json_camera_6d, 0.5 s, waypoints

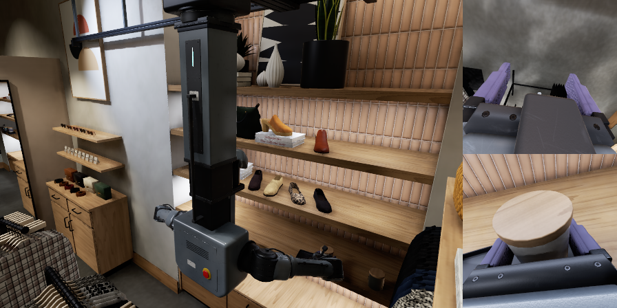R 598 636 1702, 62 5 79, 77 17 -62, 80. L -143 690 1760, 0 96 27, 76 18 -62, 94. Base. Camera 1131, 0 -96 -27
{"right": {"position": [0.598, 0.636, 1.702], "rotation": [0.170, -0.983, -0.067, 0.769, 0.175, -0.616], "gripper": 0.080}, "left": {"position": [-0.143, 0.690, 1.760], "rotation": [0.644, -0.205, 0.737, 0.765, 0.175, -0.620], "gripper": 0.094}, "base": [0.000, 0.000, 0.000]}

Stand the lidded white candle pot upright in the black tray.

{"right": {"position": [0.600, 0.647, 1.704], "rotation": [0.169, -0.983, -0.067, 0.768, 0.174, -0.616], "gripper": 0.070}, "left": {"position": [-0.143, 0.689, 1.760], "rotation": [0.644, -0.205, 0.737, 0.765, 0.175, -0.620], "gripper": 0.094}, "base": [0.000, 0.000, 0.000]}
